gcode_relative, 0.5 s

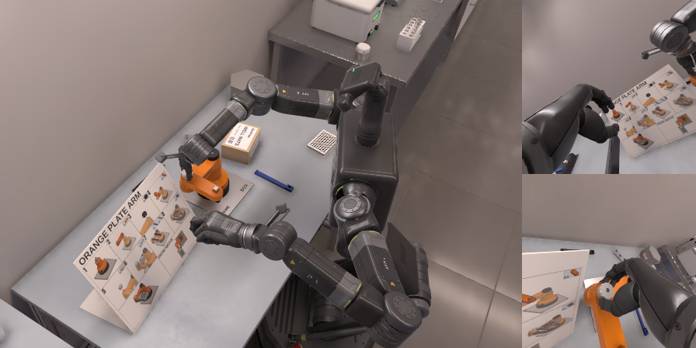R 537 23 211, 0 0 -100, 42 -91 0, 30, tips 15 24 125, 25 69 126, 6 68 125, -10 43 56, -22 42 51. L 400 370 372, 51 -14 -85, -82 22 -53, 30, tips 15 -24 124, 24 -69 126, 6 -69 125, -10 -40 66, -22 -40 59. Base. Camera 222 1128 1423, 5 -69 -73, -99 -14 7

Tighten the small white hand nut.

T1 G91 G1 X0.3 Y-0.7 Z-0.2 A0.2 B0.0 C46.7 S47.4
T1 M100 (thumb) 0.3 -7.7 -0.3
T1 M100 (index) -1.0 8.9 -0.2
T1 M100 (middle) -0.2 10.2 -0.1
T1 M100 (ring) 0.1 -2.6 4.4
T1 M100 (little) 0.1 -1.7 3.8
T2 G91 G1 X-0.3 Y-0.4 Z0.2
